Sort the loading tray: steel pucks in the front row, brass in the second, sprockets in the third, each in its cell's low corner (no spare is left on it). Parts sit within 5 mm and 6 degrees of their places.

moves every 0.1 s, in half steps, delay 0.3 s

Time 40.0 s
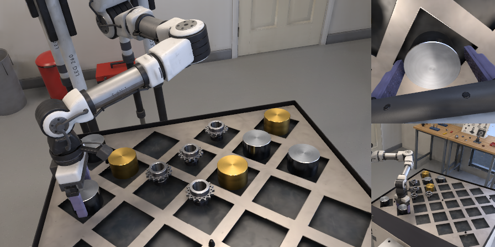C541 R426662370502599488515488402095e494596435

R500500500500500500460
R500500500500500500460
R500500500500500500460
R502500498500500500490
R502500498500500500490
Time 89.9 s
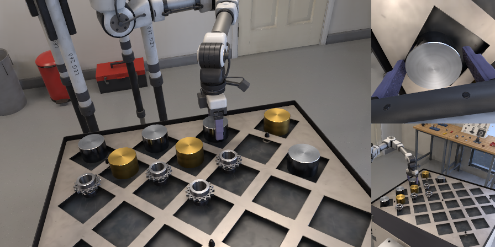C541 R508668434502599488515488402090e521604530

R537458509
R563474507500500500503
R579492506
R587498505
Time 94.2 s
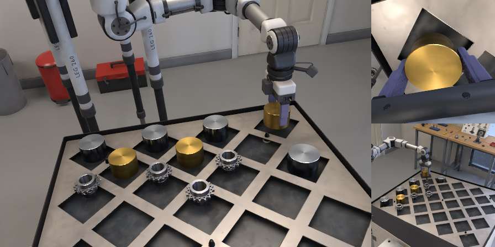C541 R554663437502599488515488402075e521604529

R458482451
R460482451
R458480451
R458482453
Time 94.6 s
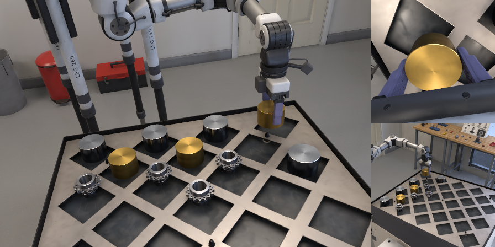C541 R547656429502599488515488402075e522600525

R462490457
R467500461e507516463
R477514470e506520471
R486524481e503516484
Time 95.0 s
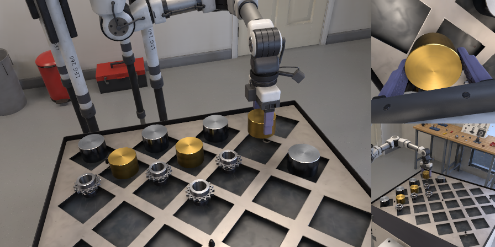C541 R539655419502599488515488402075e524598517

R496526494e501514492
R498518498e502514494
R498508498e500506496
R498504500e500502500
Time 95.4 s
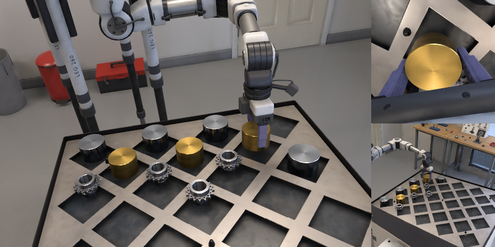C541 R535661413502599488515488402075e525602511

hold
hold
hold
hold
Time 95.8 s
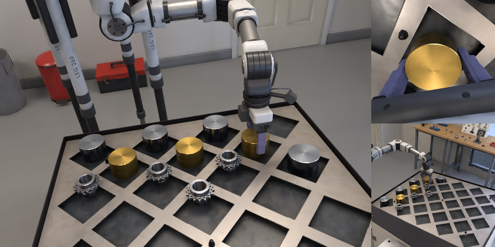C541 R535665413502599488515488402075e525605510

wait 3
R498484502
hold
hold
R498486502
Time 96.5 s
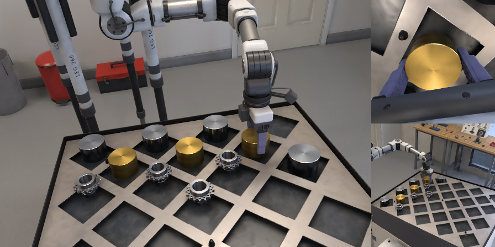C541 R535665413502599488515488402075e525605510

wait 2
R498486502
R498488506
R497488508
R497488510
R497490506
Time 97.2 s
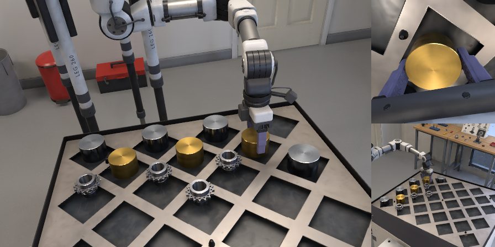C541 R535665413502599488515488402075e525604510

R498492506
R498494504
R498492502
R498492502
